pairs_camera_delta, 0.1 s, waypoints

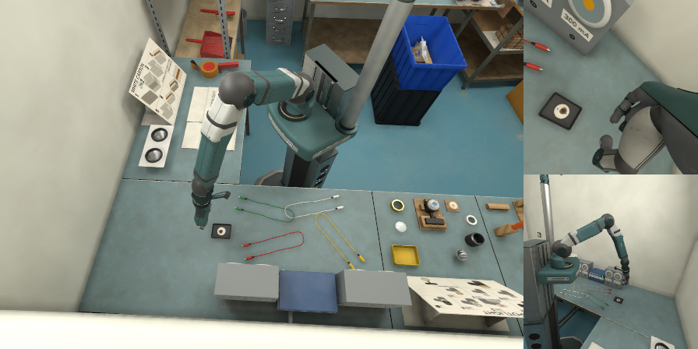R -227 166 1125, -4 7 100, -28 96 -8, 12, tips 17 28 106, 17 66 108, 6 43 74. Base. Camera 1267, 1 -47 -88

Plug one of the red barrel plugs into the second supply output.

position x=+57 y=+61 z=+32 rotation rx=-4.5 ry=-11.8 rz=-8.9 grip=-1 thumb thumb_x=+0 thumb_y=+0 thumb_z=+0 index index_x=-1 index_y=+0 index_z=+0 middle middle_x=+0 middle_y=+0 middle_z=+0 | base forward=+0 left=+0 turn_left=+0.0
